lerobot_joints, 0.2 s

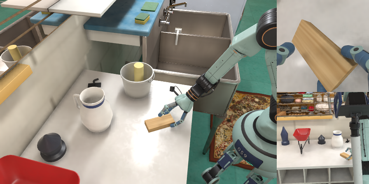R joints 55 18 137 114 38 31, 341 -307 39, 69 -14 -71, -69 14 -71, 76, tips 0 -55 146, 36 20 150, -37 20 151. Torso joints 280. Camera 783 177 832, -36 -63 -69, -86 51 -1
{"j1.pos": 55.4, "j2.pos": 17.9, "j3.pos": 137.5, "j4.pos": 114.3, "j5.pos": 38.1, "j6.pos": 30.8, "grip.pos": 53, "thumb_x.pos": 0.0, "thumb_y.pos": -55.2, "thumb_z.pos": 146.3, "index_x.pos": 35.6, "index_y.pos": 19.5, "index_z.pos": 150.2, "middle_x.pos": -37.1, "middle_y.pos": 20.0, "middle_z.pos": 150.6, "t1.pos": 280.0}

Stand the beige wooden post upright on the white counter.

{"j1.pos": 56.7, "j2.pos": 15.9, "j3.pos": 133.6, "j4.pos": 102.6, "j5.pos": 38.2, "j6.pos": 40.1, "grip.pos": 43, "thumb_x.pos": 0.0, "thumb_y.pos": -56.0, "thumb_z.pos": 146.4, "index_x.pos": 30.8, "index_y.pos": 18.7, "index_z.pos": 150.3, "middle_x.pos": -32.0, "middle_y.pos": 18.3, "middle_z.pos": 150.2, "t1.pos": 280.0}
